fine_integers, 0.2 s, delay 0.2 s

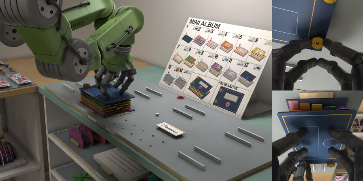R 400 62 883, 1 37 -93, -100 2 0, 36, tips 19 -26 146, 18 26 147, -18 26 147, -18 -26 147. L 454 176 882, 7 1 -100, -18 98 0, 16, tips 19 15 147, 18 -17 147, -18 -6 143, -18 7 143. Base. Camera -225 -936 1277, 55 77 -32, 81 -58 1
39977,6206,88300,-19978,20328,3787,3612,1860,-2581,14647,1842,2631,14661,-1842,2597,14684,-1842,-2608,14674,45405,17621,88186,-2837,30554,70,1595,1858,1529,14660,1842,-1666,14654,-1842,-628,14317,-1842,671,14309,0,0,0

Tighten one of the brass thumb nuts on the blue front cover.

39929,6203,88089,-19948,20321,3791,3840,1883,-2556,14649,1842,2796,14745,-1842,2605,14678,-1842,-2616,14669,45045,16055,88135,10825,28770,-453,88,1857,636,14263,1842,-357,14150,-1842,-338,14231,-1842,474,14212,2,4,1
